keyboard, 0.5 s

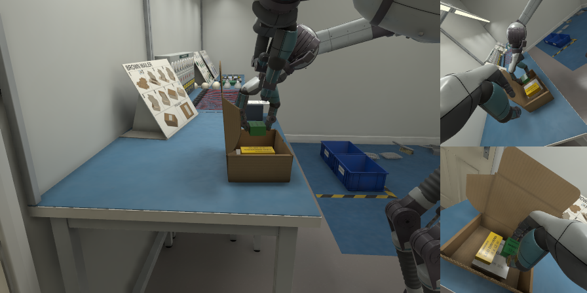R 106 221 841, 0 100 -8, -100 0 0, 39, tips 21 28 153, 29 87 154, 5 88 154. L 86 76 586, -13 97 20, 0 21 -98, 16, tips 22 -33 153, 23 -84 155, 8 -54 93. Base. Camera 332, 0 32 95, 100 0 0

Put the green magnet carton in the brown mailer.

R> a3 f50 w1 x15 thumb -1 -6 2 index 0 4 2 middle 1 3 1
